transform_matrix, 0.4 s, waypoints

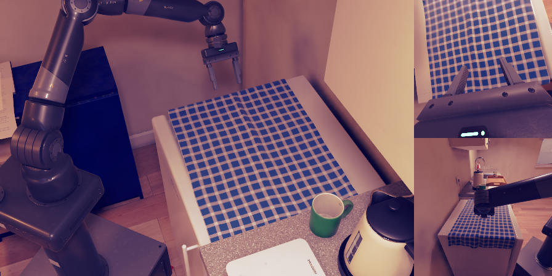R 531 -380 978, -45 -44 -78, -71 71 1, 70. Camera -564 -896 2038, 59 33 -74, 44 -90 -5
matrix: -0.547 -0.707 -0.448 0.531 -0.556 0.707 -0.437 -0.380 0.626 0.010 -0.780 0.978; gripper: 0.070

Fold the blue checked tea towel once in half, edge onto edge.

matrix: -0.534 -0.706 -0.465 0.549 -0.538 0.708 -0.458 -0.362 0.652 0.005 -0.758 0.977
